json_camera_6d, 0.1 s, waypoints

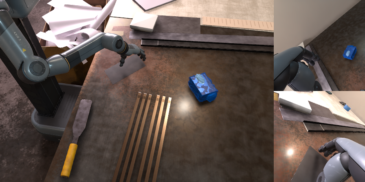R -31 -166 1173, -2 55 83, 83 -45 32, 96, tips 17 -13 122, 29 106 123, 6 107 125, -18 107 121. L 12 -487 819, 1 60 80, -99 -13 10, 96, tips 17 13 122, 29 -106 123, 6 -107 125, -18 -107 121. Camera 868, -1 -60 -80
{"right": {"position": [-0.031, -0.166, 1.173], "rotation": [-0.554, -0.701, 0.449, 0.832, -0.450, 0.324], "gripper": 0.096, "thumb": [0.017, -0.013, 0.122], "index": [0.029, 0.106, 0.123], "middle": [0.006, 0.107, 0.125], "ring": [-0.018, 0.107, 0.121]}, "left": {"position": [0.012, -0.487, 0.819], "rotation": [-0.166, 0.791, -0.588, -0.986, -0.130, 0.103], "gripper": 0.096, "thumb": [0.017, 0.013, 0.122], "index": [0.029, -0.106, 0.123], "middle": [0.006, -0.107, 0.125], "ring": [-0.018, -0.107, 0.121]}}

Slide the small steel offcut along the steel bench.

{"right": {"position": [-0.031, -0.166, 1.173], "rotation": [-0.552, -0.701, 0.451, 0.833, -0.450, 0.321], "gripper": 0.096, "thumb": [0.017, -0.013, 0.122], "index": [0.029, 0.106, 0.124], "middle": [0.006, 0.107, 0.125], "ring": [-0.018, 0.107, 0.121]}, "left": {"position": [0.012, -0.488, 0.819], "rotation": [-0.166, 0.791, -0.589, -0.986, -0.129, 0.103], "gripper": 0.096, "thumb": [0.017, 0.013, 0.122], "index": [0.029, -0.106, 0.123], "middle": [0.006, -0.107, 0.125], "ring": [-0.018, -0.107, 0.121]}}
